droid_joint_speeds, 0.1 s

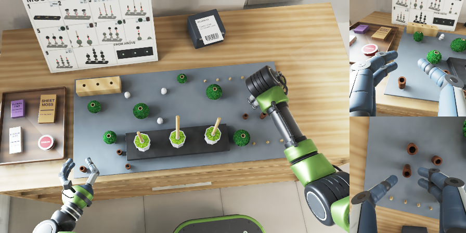R joints -15 21 68 -39 -81 -96, 611 -151 69, 2 1 -100, -43 91 0, 36, tips 0 -27 145, 12 26 147, -12 26 147. L joints 65 -1 75 72 -98 -5, 447 482 97, 93 5 -35, 6 -100 0, 36, tips 0 27 146, 12 -26 147, -12 -26 146. Torso joints 716. Camera 230 193 1082, 33 -3 -94, -11 -99 -1

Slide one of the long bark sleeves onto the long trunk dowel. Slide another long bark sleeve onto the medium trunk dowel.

[-0.02, 0.04, -0.08, -0.03, -0.01, -0.03, 0.71, 0.000, 0.000, 0.000, 0.000, 0.000, 0.000, 0.000, 0.000, 0.000, 0.16, 0.05, -0.30, -0.09, -0.06, -0.29, 0.71, 0.000, 0.000, 0.000, 0.000, 0.000, 0.000, 0.000, 0.000, 0.000, 0.000]
